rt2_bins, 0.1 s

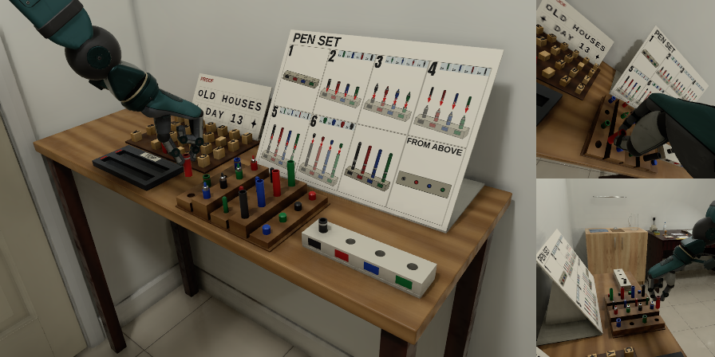R 520 30 908, 0 0 -100, 100 3 0, 0, tips 15 37 124, 17 58 125, 6 45 63. Camera 322 -692 1257, 39 78 -48, 88 -48 -7

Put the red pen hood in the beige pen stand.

0 134 117 135 128 128 122 254 128 128 128 128 128 128 128 128 128
